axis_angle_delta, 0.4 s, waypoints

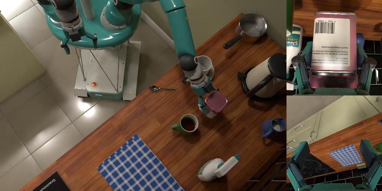R 424 80 276, 21 8 -97, -31 95 1, 96. L 556 622 125, 46 56 -69, -77 64 0, 73. Camera 888 349 1139, -32 -2 -95, -8 100 1

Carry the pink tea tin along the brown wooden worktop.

right position: 2.3 0.5 -0.9; rotation: 0.23 -0.56 0.79 9.2
left position: -1.6 -2.3 0.2; rotation: -0.03 0.00 -1.00 14.7; gripper: 6.3
